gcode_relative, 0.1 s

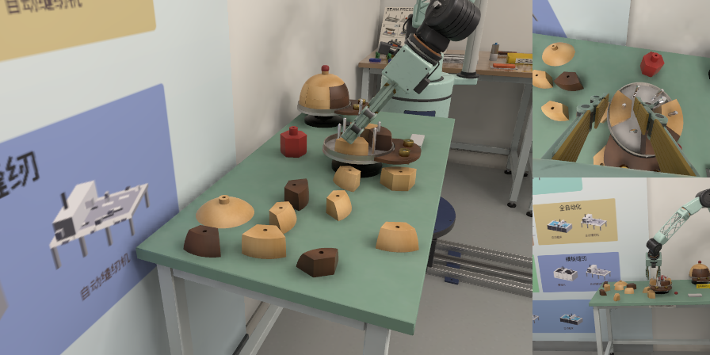R 827 -309 133, -13 -56 -82, -96 27 -3, 60. Base. Camera 1923 -397 512, -90 -12 -43, -12 99 -2

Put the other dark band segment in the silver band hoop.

G91 G1 X0.6 Y-0.2 Z22.8 A0.0 B0.2 C0.3 S59.5
